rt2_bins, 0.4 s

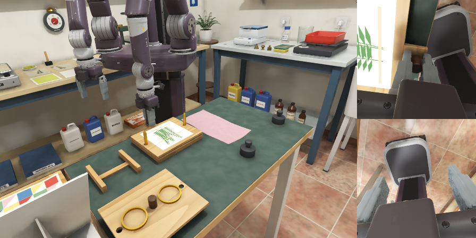R 328 -122 160, 0 0 -100, 0 -100 0, 94. L 303 103 44, 0 0 -100, -53 -85 0, 17. Base. Camera 1038 473 490, -83 -28 -48, -29 96 -5

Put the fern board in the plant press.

0 128 128 128 128 128 128 0 128 128 127 128 128 128 170 128 128 128
